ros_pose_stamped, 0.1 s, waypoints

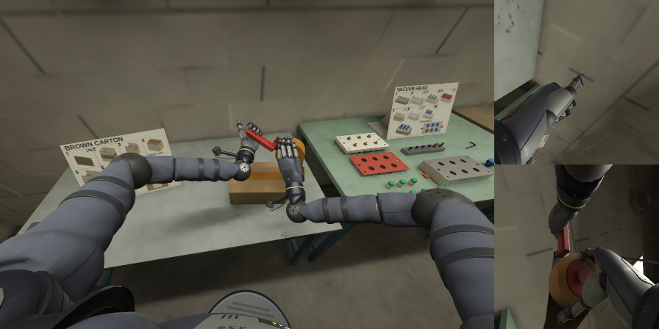R 624 -74 1061, 97 -19 -15, 23 55 80, 96, tips 15 -21 119, 21 113 120, 4 111 122, -12 112 119, -28 109 99. L 702 68 1158, 63 -33 70, -77 -25 58, 0, tips 68 -93 80, 22 -49 77, 5 -42 72, -11 -40 69, -29 -44 71. Base. Head 9 47. Camera 130 13 1512, 67 11 -73, 16 -99 0
right_pose: {position: {x: 0.6237, y: -0.0743, z: 1.0611}, orientation: {x: 0.408, y: 0.639, z: 0.240, w: 0.606}}
right_gripper: {position: 0.0960}
right_thumb: {thumb_x: 0.0146, thumb_y: -0.0205, thumb_z: 0.1185}
right_index: {index_x: 0.0208, index_y: 0.1130, index_z: 0.1202}
right_middle: {middle_x: 0.0037, middle_y: 0.1113, middle_z: 0.1224}
right_ring: {ring_x: -0.0124, ring_y: 0.1120, ring_z: 0.1187}
right_little: {little_x: -0.0283, little_y: 0.1086, little_z: 0.0994}
left_pose: {position: {x: 0.7024, y: 0.0683, z: 1.1578}, orientation: {x: 0.377, y: 0.089, z: 0.694, w: 0.607}}
left_gripper: {position: 0.0000}
left_thumb: {thumb_x: 0.0677, thumb_y: -0.0933, thumb_z: 0.0799}
left_index: {index_x: 0.0220, index_y: -0.0494, index_z: 0.0775}
left_middle: {middle_x: 0.0046, middle_y: -0.0425, middle_z: 0.0716}
left_ring: {ring_x: -0.0113, ring_y: -0.0395, ring_z: 0.0689}
left_little: {little_x: -0.0288, little_y: -0.0436, little_z: 0.0713}
base: {forward: 0.0000, left: 0.0000, turn_left: 0.000}
head: {pan: 0.158, tilt: 0.820}

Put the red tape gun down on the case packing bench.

right_pose: {position: {x: 0.6232, y: -0.0744, z: 1.0614}, orientation: {x: 0.408, y: 0.642, z: 0.241, w: 0.603}}
right_thumb: {thumb_x: 0.0146, thumb_y: -0.0305, thumb_z: 0.1125}
right_index: {index_x: 0.0208, index_y: 0.1140, index_z: 0.1192}
right_middle: {middle_x: 0.0037, middle_y: 0.0975, middle_z: 0.1250}
right_ring: {ring_x: -0.0123, ring_y: 0.0971, ring_z: 0.1217}
right_little: {little_x: -0.0274, little_y: 0.0978, little_z: 0.1058}
left_pose: {position: {x: 0.7024, y: 0.0687, z: 1.1595}, orientation: {x: 0.373, y: 0.096, z: 0.694, w: 0.609}}
left_thumb: {thumb_x: 0.0640, thumb_y: -0.0952, thumb_z: 0.0797}
left_index: {index_x: 0.0221, index_y: -0.0488, index_z: 0.0737}
left_middle: {middle_x: 0.0051, middle_y: -0.0444, middle_z: 0.0675}
left_ring: {ring_x: -0.0115, ring_y: -0.0414, ring_z: 0.0665}
left_little: {little_x: -0.0288, little_y: -0.0444, little_z: 0.0711}
base: {forward: 0.0001, left: 0.0000, turn_left: 0.000}
head: {pan: 0.149, tilt: 0.819}
